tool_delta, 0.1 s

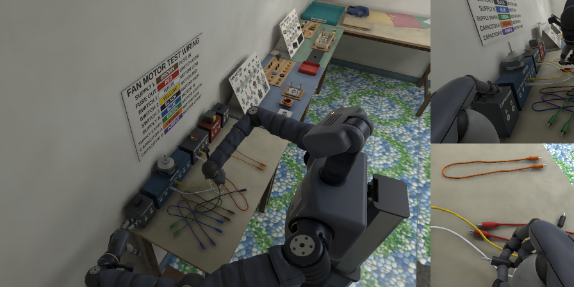R -9 1110 876, -44 86 27, 87 32 38, 0, tips 17 36 105, 19 55 109, 7 45 63, -10 43 55, -22 42 51. L -283 1013 509, 36 80 48, 13 47 -87, 96, tips 15 12 123, 21 -106 124, 4 -106 125, -13 -107 122, -28 -104 102. Camera 1166, 1 70 71, 100 -1 0

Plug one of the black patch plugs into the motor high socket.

R501480508511495489500t502513494i503486491m500500499r500500500l500500500 L500500500
